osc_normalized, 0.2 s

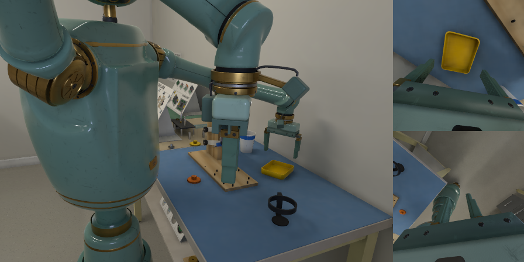R 388 -292 299, 0 0 -100, 0 -100 0, 36. L 533 375 87, 0 0 -100, -89 45 0, 110. Base. Camera 417 -694 486, -19 93 -30, 98 21 2

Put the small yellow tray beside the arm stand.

[0.000, 0.000, 0.000, 0.000, 0.000, 0.000, 0.35, 0.001, -0.009, -0.078, 0.000, 0.000, 0.000, -1.00, 0.000, 0.000, 0.000]
